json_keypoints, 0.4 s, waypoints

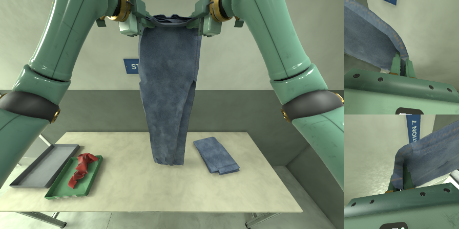R 610 -64 1831, 85 47 -23, -26 0 -97, 9. L 608 76 1832, 86 -47 -22, 26 1 97, 8. Base. Head 0 37. Camera 98 0 1817, 80 0 -60, 0 -100 0
{"right": {"points": [507.9, -120.6, 1858.1, 613.6, -63.7, 1844.6, 606.2, -63.7, 1817.0]}, "left": {"points": [505.1, 131.6, 1858.8, 611.4, 75.7, 1845.5, 604.3, 75.6, 1818.5]}, "base": [0.0, 0.0, 0.000], "head": [0.001, 0.649]}

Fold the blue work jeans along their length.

{"right": {"points": [487.5, -122.5, 1831.8, 592.7, -65.9, 1815.3, 586.1, -65.9, 1791.4]}, "left": {"points": [487.7, 131.3, 1834.2, 593.9, 76.2, 1818.4, 586.7, 76.1, 1792.7]}, "base": [0.1, 0.0, 0.000], "head": [0.000, 0.651]}
